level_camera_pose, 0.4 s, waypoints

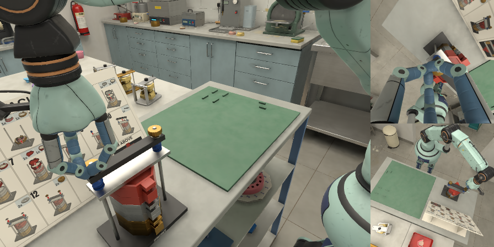R -166 247 273, 0 100 -1, 40 1 92, 6, tips 0 -10 145, 9 -9 139, -8 -4 140. Base. Camera 476, -3 53 84, 100 5 0
R459562318500600499540501592006t500500500i500500500m500500500 B500500500

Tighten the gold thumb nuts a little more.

R458562320500600500546500589000t500517491i483505494m515500494
